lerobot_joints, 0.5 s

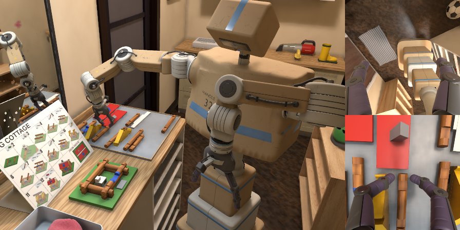R joints 86 78 -120 63 -74 2 -38, 168 -693 48, -31 -14 -94, -41 91 0, 29, tips 0 -23 146, 0 22 146. L joints 119 19 -101 102 -84 25 -99, 375 163 273, 0 0 -100, 0 -100 0, 126, tips 0 75 146, 0 -74 147. Torso joints 519. Base. Camera 908 481 841, -65 -60 -48, -69 72 3
{"right_j1.pos": 86.4, "right_j2.pos": 78.5, "right_j3.pos": -120.0, "right_j4.pos": 63.1, "right_j5.pos": -74.0, "right_j6.pos": 1.8, "right_j7.pos": -37.5, "right_grip.pos": 23, "right_thumb_x.pos": 0.0, "right_thumb_y.pos": -23.0, "right_thumb_z.pos": 146.3, "right_index_x.pos": 0.0, "right_index_y.pos": 22.2, "right_index_z.pos": 146.5, "left_j1.pos": 118.8, "left_j2.pos": 19.3, "left_j3.pos": -100.7, "left_j4.pos": 101.7, "left_j5.pos": -83.5, "left_j6.pos": 25.4, "left_j7.pos": -98.7, "left_grip.pos": 100, "left_thumb_x.pos": 0.0, "left_thumb_y.pos": 74.6, "left_thumb_z.pos": 146.0, "left_index_x.pos": 0.0, "left_index_y.pos": -74.0, "left_index_z.pos": 146.5, "t1.pos": 519.4, "forward.pos": 0.0, "left.pos": 0.0, "turn_left.pos": 0.0}

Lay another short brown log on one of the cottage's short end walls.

{"right_j1.pos": 86.4, "right_j2.pos": 78.5, "right_j3.pos": -119.9, "right_j4.pos": 63.4, "right_j5.pos": -74.1, "right_j6.pos": 1.7, "right_j7.pos": -37.2, "right_grip.pos": 22, "right_thumb_x.pos": 0.0, "right_thumb_y.pos": -23.0, "right_thumb_z.pos": 146.3, "right_index_x.pos": 0.0, "right_index_y.pos": 22.0, "right_index_z.pos": 146.4, "left_j1.pos": 118.8, "left_j2.pos": 19.3, "left_j3.pos": -100.7, "left_j4.pos": 101.7, "left_j5.pos": -83.5, "left_j6.pos": 25.4, "left_j7.pos": -98.6, "left_grip.pos": 100, "left_thumb_x.pos": 0.0, "left_thumb_y.pos": 74.6, "left_thumb_z.pos": 146.0, "left_index_x.pos": 0.0, "left_index_y.pos": -74.0, "left_index_z.pos": 146.5, "t1.pos": 519.4, "forward.pos": 0.1, "left.pos": 0.1, "turn_left.pos": 0.0}
